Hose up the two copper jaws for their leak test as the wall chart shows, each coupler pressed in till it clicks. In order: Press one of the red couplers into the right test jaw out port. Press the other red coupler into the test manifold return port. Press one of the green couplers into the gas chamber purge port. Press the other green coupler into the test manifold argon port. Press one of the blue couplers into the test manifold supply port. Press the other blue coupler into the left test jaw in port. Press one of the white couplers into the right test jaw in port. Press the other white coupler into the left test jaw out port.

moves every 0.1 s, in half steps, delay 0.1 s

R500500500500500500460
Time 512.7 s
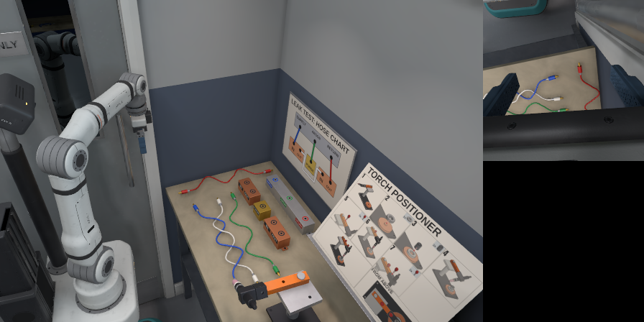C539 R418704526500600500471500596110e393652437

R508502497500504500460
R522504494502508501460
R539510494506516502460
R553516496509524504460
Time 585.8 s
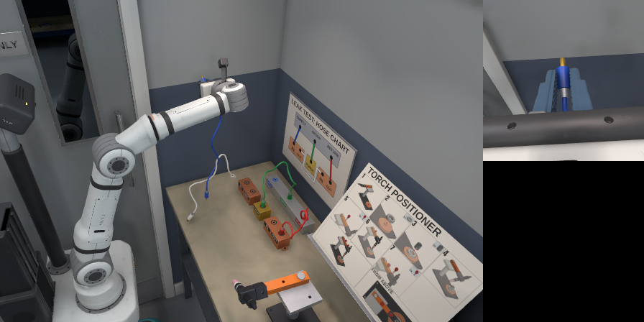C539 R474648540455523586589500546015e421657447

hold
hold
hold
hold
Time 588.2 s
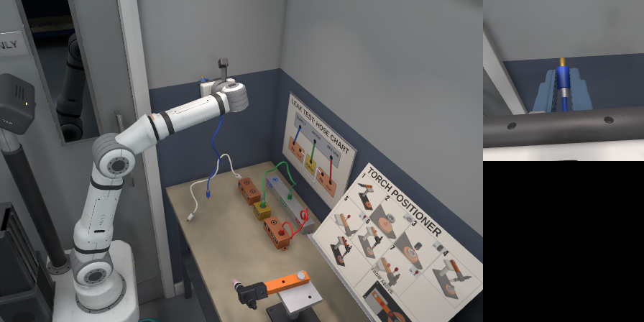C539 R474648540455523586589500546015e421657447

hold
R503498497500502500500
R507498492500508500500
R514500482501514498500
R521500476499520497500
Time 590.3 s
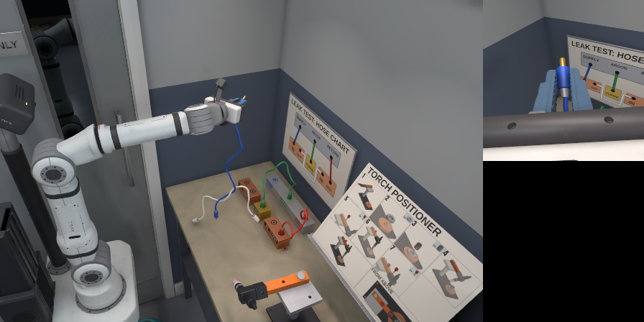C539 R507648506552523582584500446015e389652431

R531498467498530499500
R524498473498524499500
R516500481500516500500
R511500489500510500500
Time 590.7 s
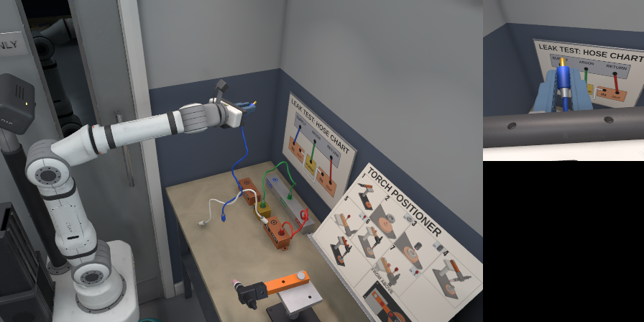C539 R514647498569523568571499429015e387652430

hold
hold
hold
hold
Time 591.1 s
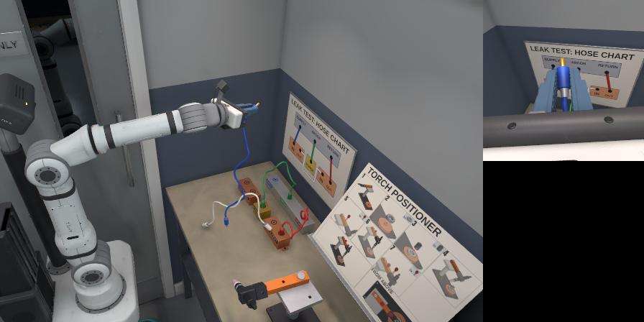C539 R515648497572523565567500426015e387652430

hold
hold
hold
hold
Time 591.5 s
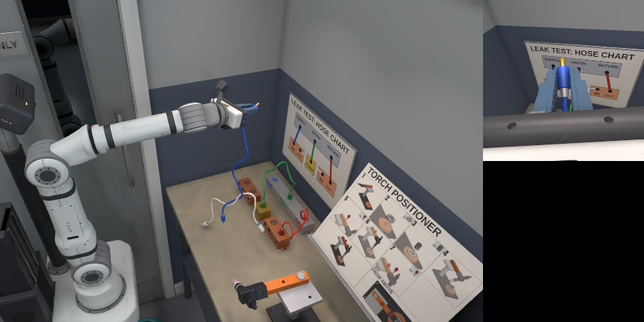C539 R515648497572523565567500426015e387652430

hold
hold
hold
hold
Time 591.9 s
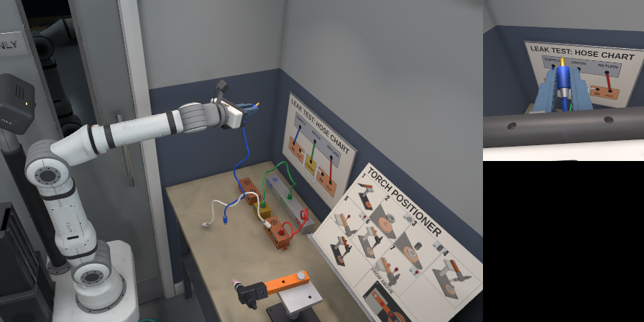C539 R515648497572523565567500426015e387652430

hold
hold
hold
hold
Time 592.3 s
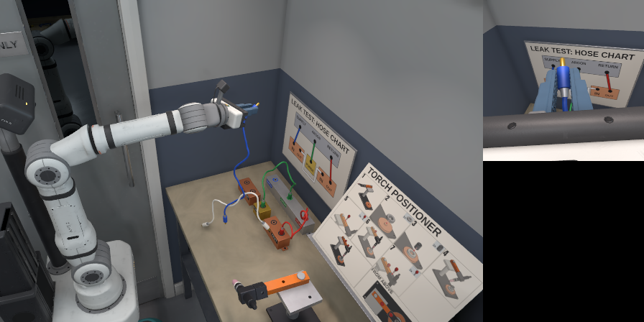C539 R515648497572523565567500426015e387652430

hold
hold
hold
hold
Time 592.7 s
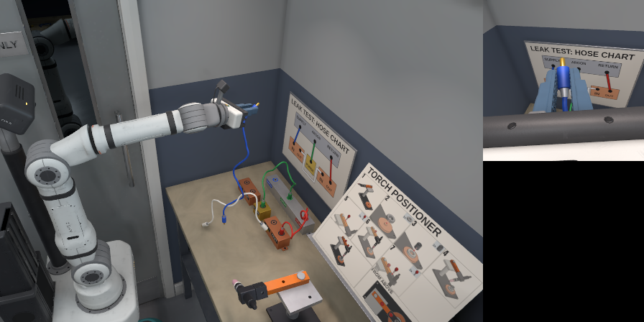C539 R515648497572523565567500426015e387652430

hold
hold
hold
hold
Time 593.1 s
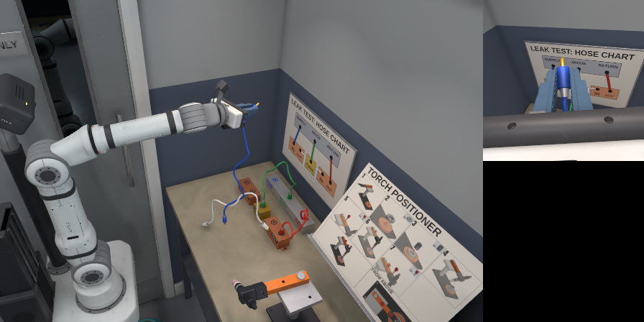C539 R515648497572523565567500426015e387652430

hold
R498496499
R499490497
R498482495503500497500
R498476495
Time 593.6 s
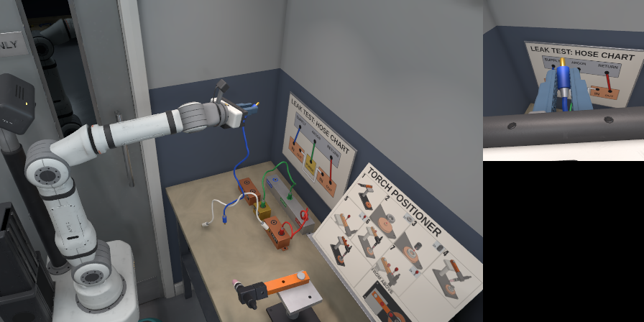C539 R515647497572523565567500426015e387652430

R496470494504500495500
R496464494504500495500
R497462492507500494500
R495462491505500493500
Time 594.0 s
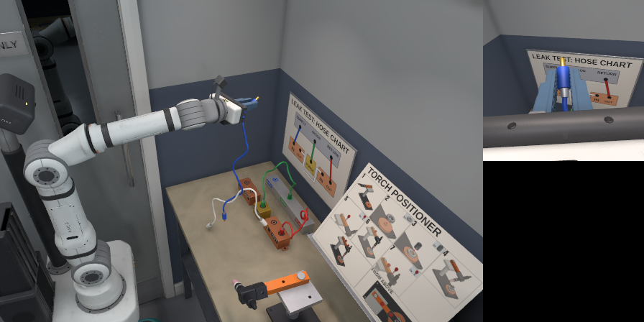C539 R514641496573519566567500426015e386652430

R495462491505500493500
R495460491505500493500
R497462492505500493500
R497462492504500495500
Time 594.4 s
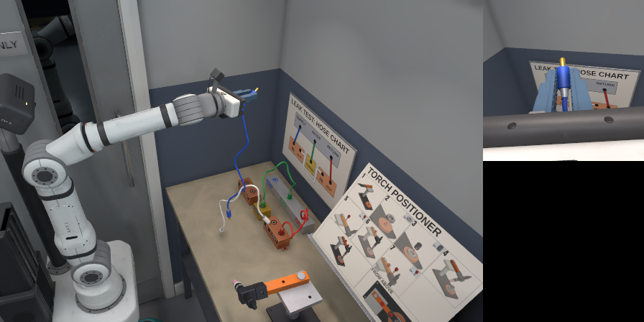C539 R513633494573513567567500426015e386652430

R497462492506500496500
R497462492507500494500
R497462492505500493500
R495462491505500493500
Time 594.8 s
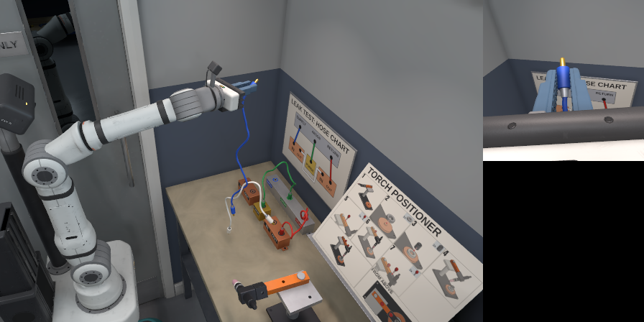C539 R513625493574508567568500426015e386652430

R495464491505500493500
R497462492505500493500
R497462492504500495500
R497462492506500496500
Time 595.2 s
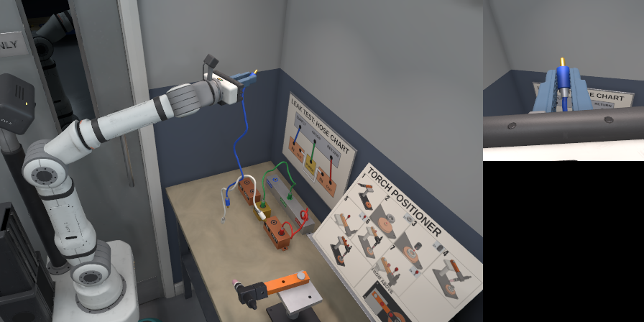C539 R512618491574502567568499426015e386652430

R497462492507500494500
R497462492505500493500
R497464492505500493500
R494462493505500493500
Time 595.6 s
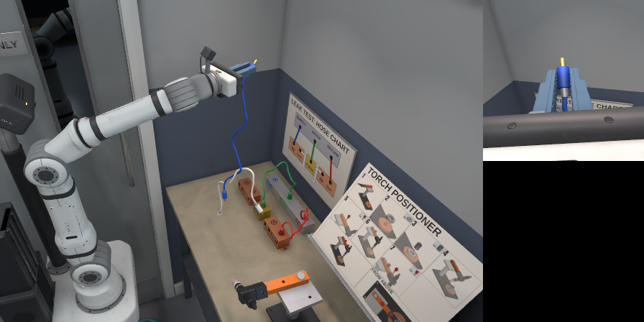C539 R511610489574497568568500426015e387652430

R494462493504500495500
R497462492504500495500
R499468493504500495500
R496472494504500495500
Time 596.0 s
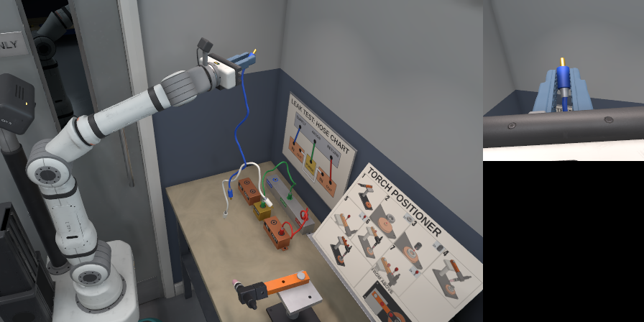C539 R510602488573492567568500426015e388652431

R495480496503500497500
R497486497
R501494498
hold
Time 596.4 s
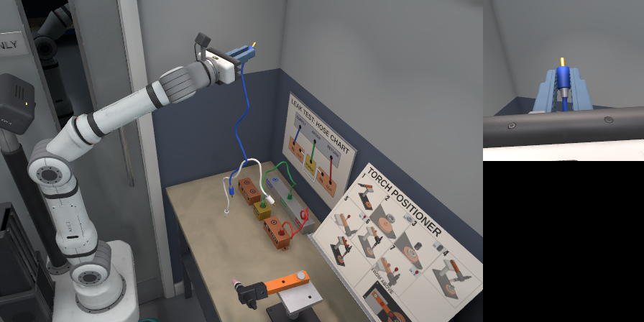C539 R510598487573489567568500426015e389652431

hold
hold
hold
hold
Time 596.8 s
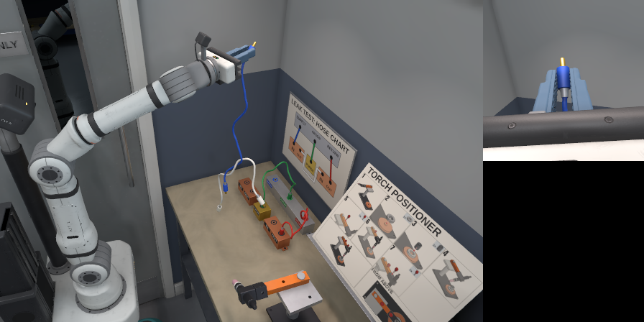C539 R510598487573489567568500426015e389652431

hold
hold
hold
hold
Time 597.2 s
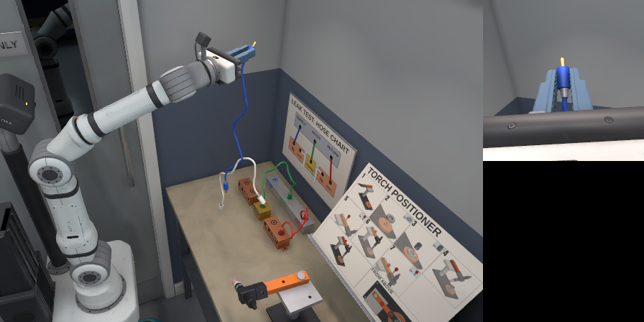C539 R510598487573489567568500426015e389652431

hold
hold
hold
hold
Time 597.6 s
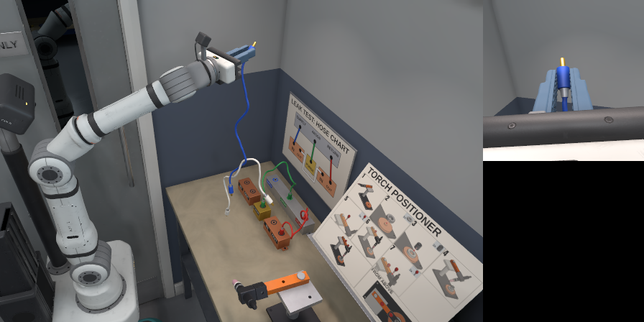C539 R510598487573489567568500426015e389652431

hold
hold
hold
hold
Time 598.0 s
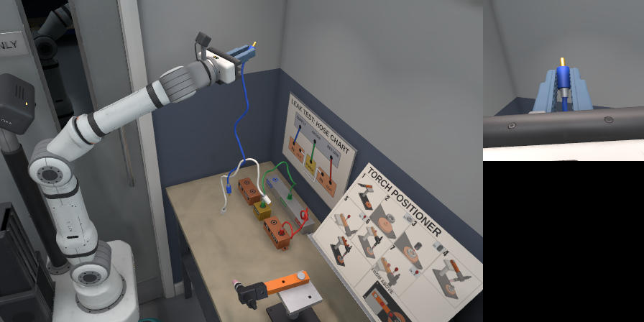C539 R510598487573489567568500426015e389652431

hold
hold
hold
hold
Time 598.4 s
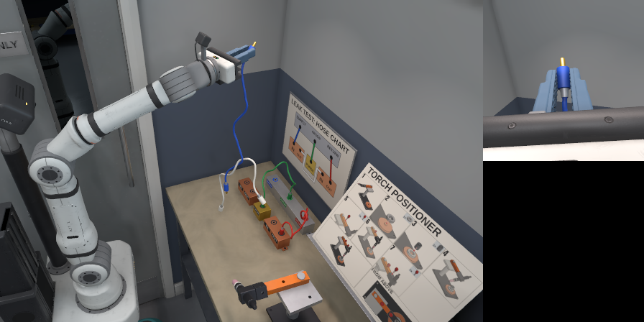C539 R510598487573489567568500426015e389652431

hold
hold
hold
hold
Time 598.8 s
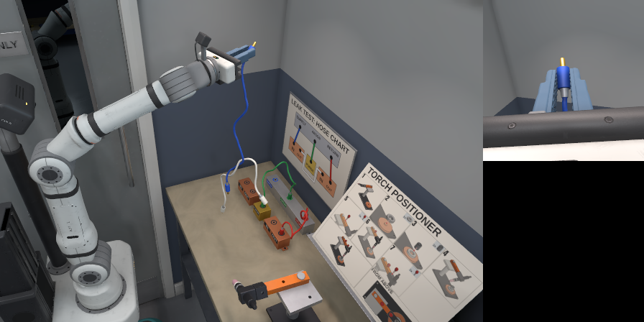C539 R510598487573489567568500426015e389652431

hold
hold
hold
R503506503501502498500
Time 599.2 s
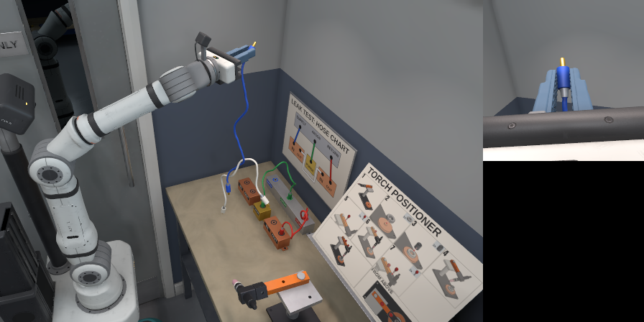C539 R510598487573489567568500426015e389652431

R505516509
R508532516500504500500
R513544520499506502500
R518556525500506500500
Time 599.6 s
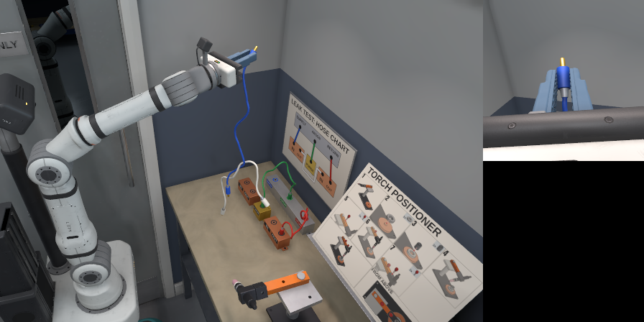C539 R511602489575489565566500425015e388652431

R520564525500506500500
R521568523500508500500
R521570522499508502500
R520570519499508502500
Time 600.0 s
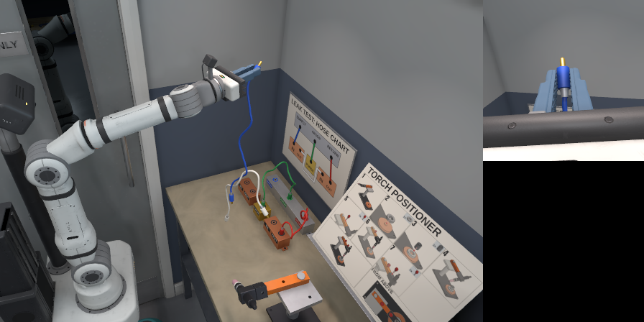C539 R515615494578488561562500421015e387652430

R521572517500508500500
R517572511500506500500
R514572502497504501500
R512566487498500499500
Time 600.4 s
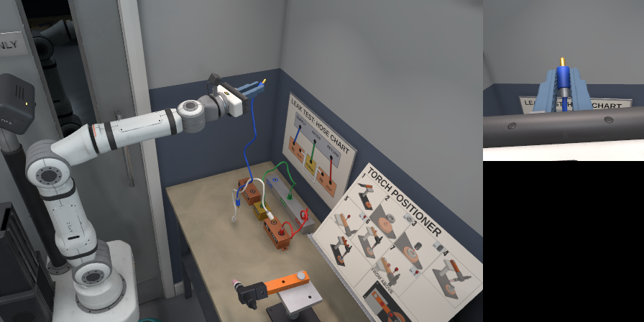C539 R519630497581489558558500419015e387652430

R508562475500494500500
R505556461500488500500
R499548454500482500500
R486540454500476500500
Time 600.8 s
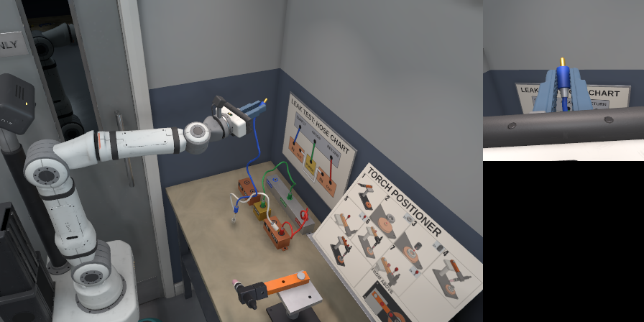C539 R521643491577489562563500422015e386652430

R473532459500470500500
R460524466500466500500
R448518473500462500500
R441512476500460500500
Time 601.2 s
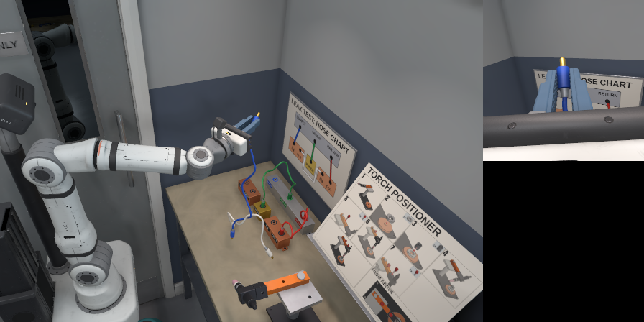C539 R515649483562489578578500437015e386652431

R440506478500458500500
R438504483500458500500
R437502492500458500500
R430496502500460500500
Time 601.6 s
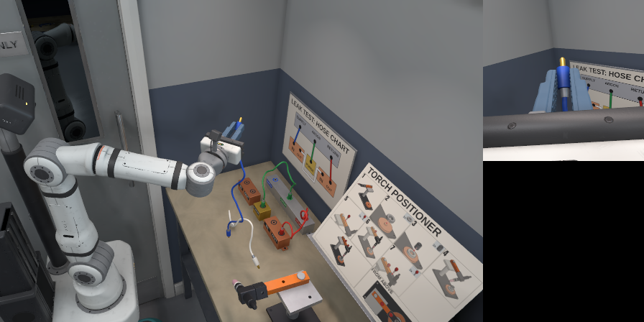C539 R502651479537489592593500462015e387652432

R428494514500460500500
R428494529500460500500
R430494541500460500500
R434494551500460500500
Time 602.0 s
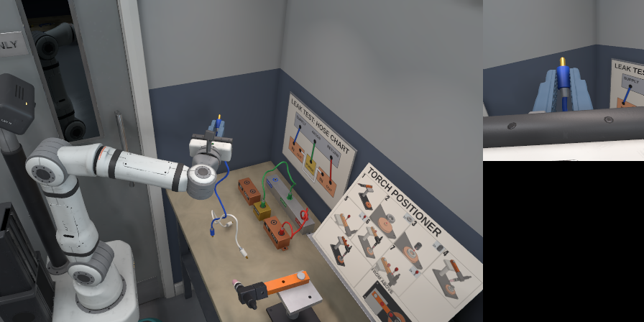C539 R487651482511489599599500489015e389652432

R438496557500462500500
R447498561500462500500
R452498565501462498500
R456498566501464498500
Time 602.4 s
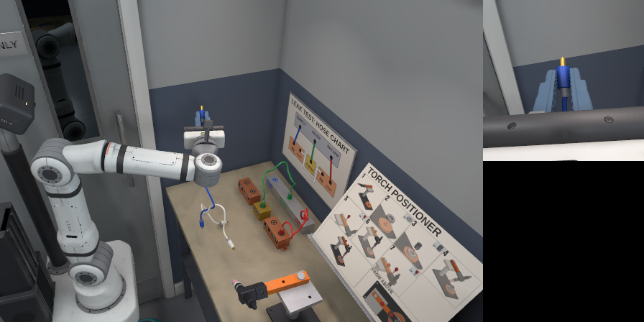C539 R475650493484489598599501517015e391652431

R458500567500466500500
R464500567500470500500
R470500570500474500500
R478502571500476500500
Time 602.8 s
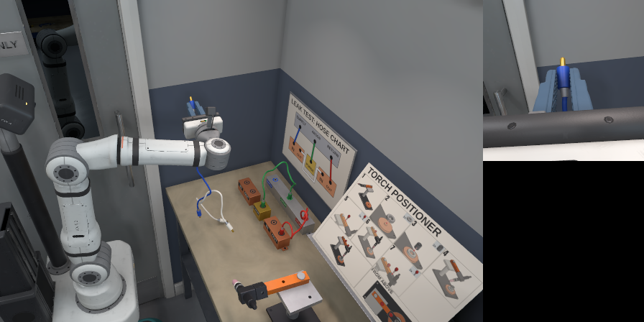C539 R466650507461489591592500539015e398652433

R486504572500478500500
R496504574500480500500
R500504574500482500500
R506502571500484500500
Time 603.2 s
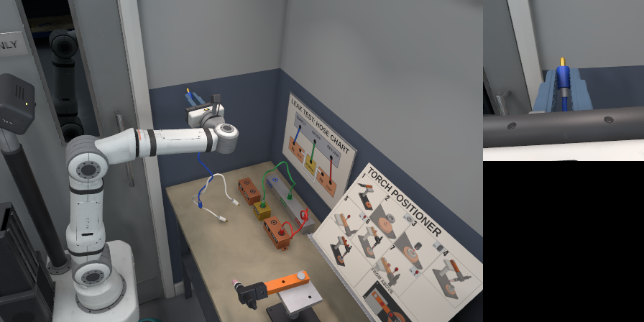C539 R464651522447489584585500553015e408653437

R513502570500484500500
R522500569500486500500
R527500567502488501500
R528500559502490501500
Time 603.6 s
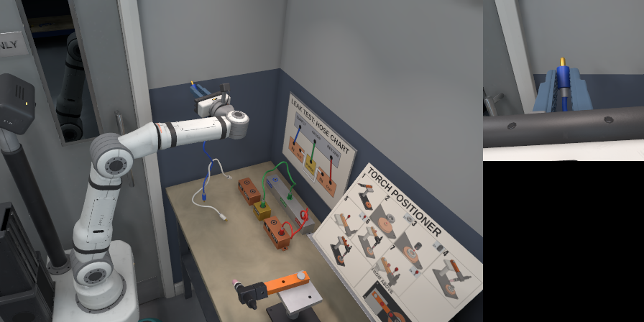C539 R467651537438490578578500563015e420657446

R528500548500492500500
R523500533500496500500
R516498519502498501500
R505498509
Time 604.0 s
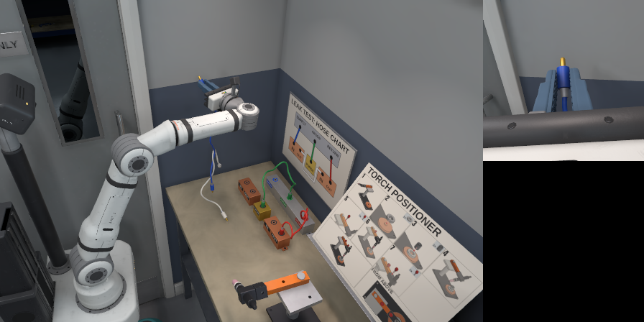C539 R472652546434489574575500567015e431663455

hold
hold
hold
hold
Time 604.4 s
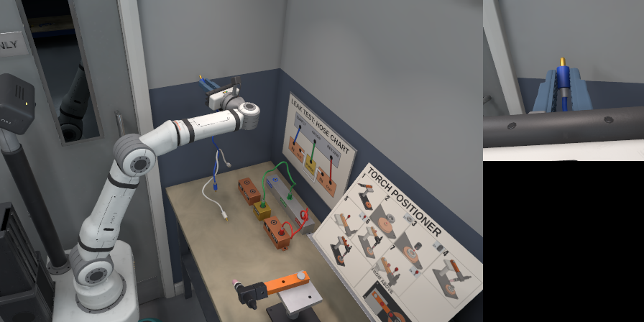C539 R472651547434489574575500567015e432664456

hold
hold
hold
hold
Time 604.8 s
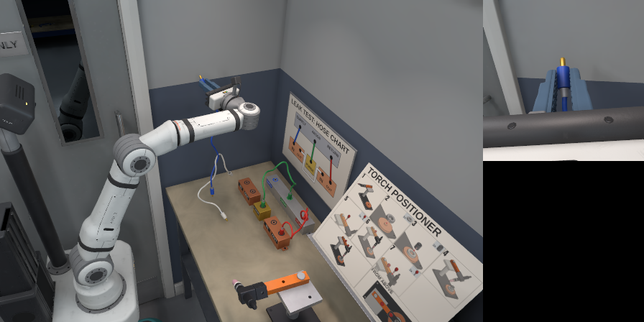C539 R472652547434489574575500567015e432664456

hold
hold
hold
hold
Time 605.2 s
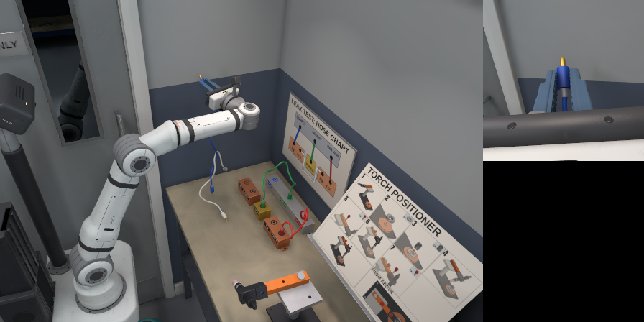C539 R472652547434489574575500567015e432664456

hold
hold
hold
hold
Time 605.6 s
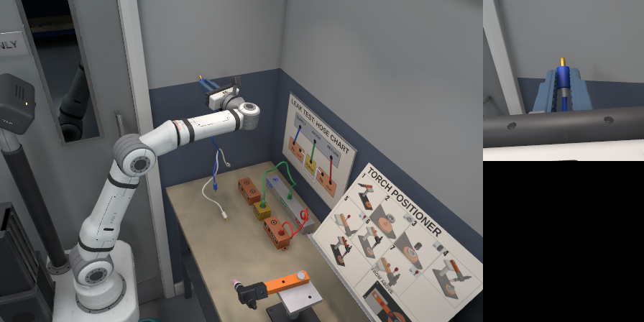C539 R472652547434489574575500567015e432664456

hold
hold
hold
hold
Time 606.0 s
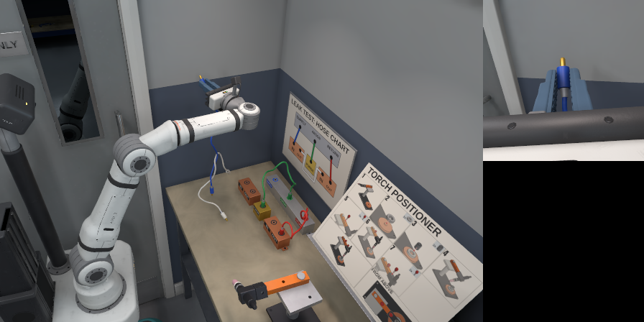C539 R472652547434489574575500567015e432664456

hold
hold
hold
hold
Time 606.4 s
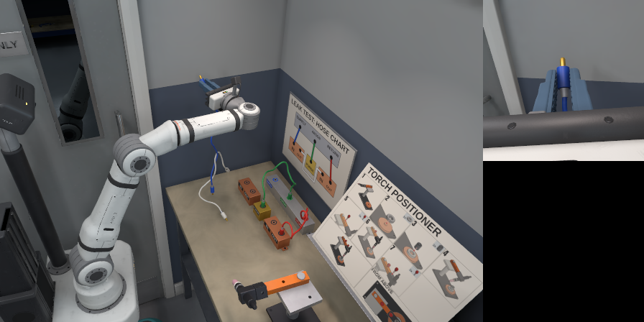C539 R472652547434489574575500567015e432664456

hold
hold
hold
hold
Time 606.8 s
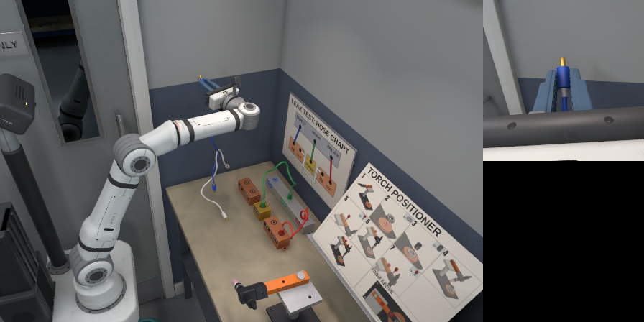C539 R472652547434489574575500567015e432664456

hold
hold
hold
hold
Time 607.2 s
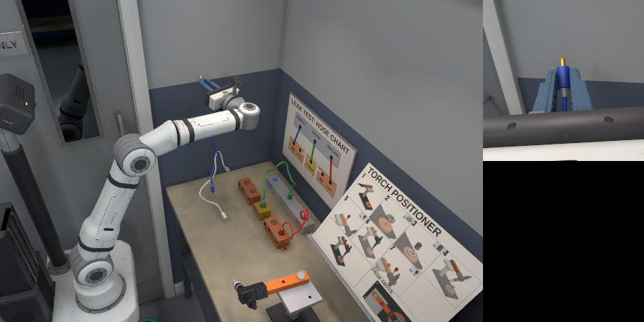C539 R472652547434489574575500567015e432664456

hold
hold
hold
hold
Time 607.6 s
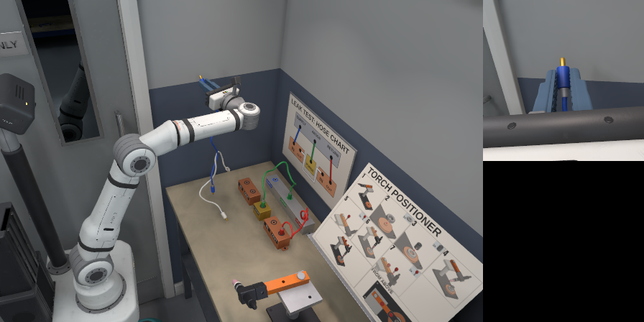C539 R472652547434489574575500567015e432664456

hold
hold
hold
hold
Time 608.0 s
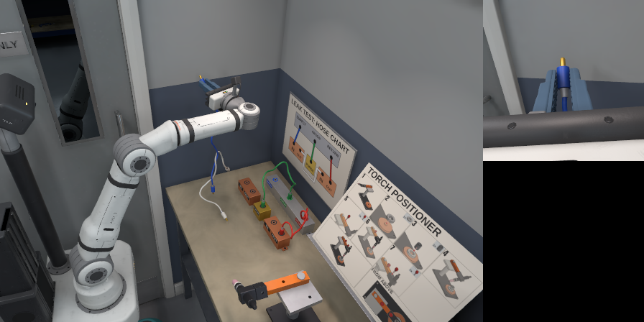C539 R472652547434489574575500567015e432664456

R500492500498504499500
R500482500498510499500
R498466499499518497500
R498454499499528497500
R498442499499536497500
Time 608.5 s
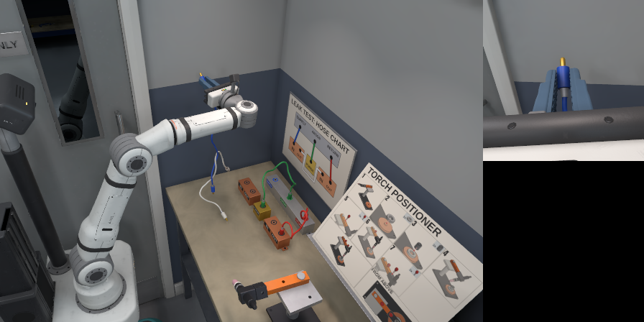C539 R473648547439490578579500562015e429662454

R499436497499540497500
R501438498501540498500
R503446499500540500500
R503458499501540503500
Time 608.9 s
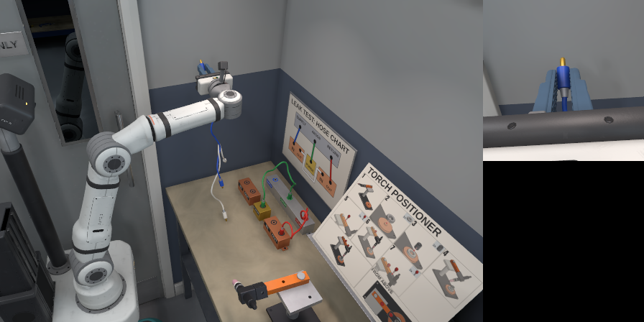C539 R473636547461491592592499539015e417656446

R501470498501542503500
R501482498499542504500
R501490498499540504500
R504498500499540504500
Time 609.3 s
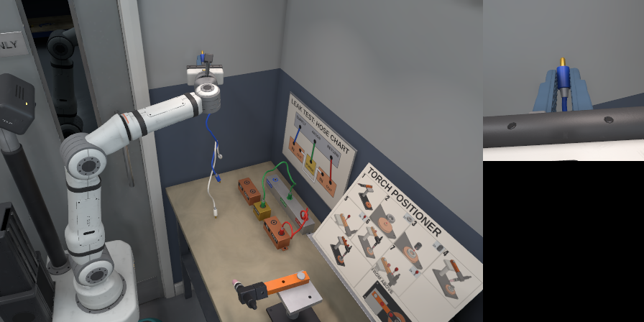C539 R473629547490490599599500510015e403653439

R506500500499540502500
R505500498499542502500
R505500498499542502500
R507500499499540502500
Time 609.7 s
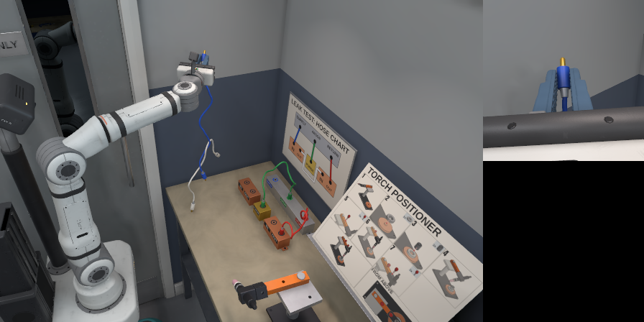C539 R474629547519490598598502482015e392652432

R509500499499540502500
R512500498499540502500
R510498497498542499500
R512500498498542499500
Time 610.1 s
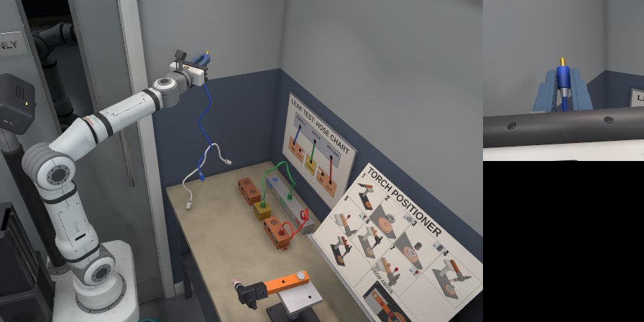C539 R476629546546491588589504454015e388652427

R512500498500540500500
R512500496500540500500
R513500494497540501500
R513500494497540501500
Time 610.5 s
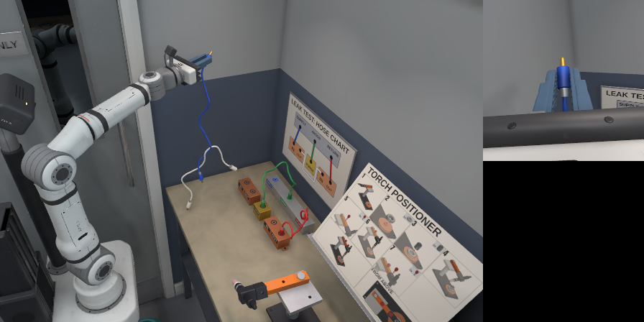C539 R478629546570491571572503430015e389652427

R513500494498542499500
R514500493499542497500
R515502491499540497500
R515506484497538497500
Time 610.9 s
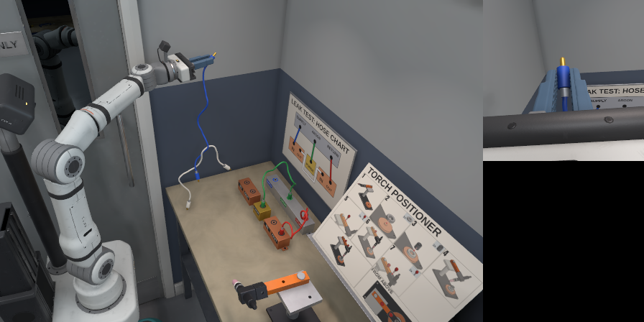C539 R481629545587492548548502413015e392652433

R515514480497536497500
R517528474499530497500
R516546470499524497500
R518558462499516497500
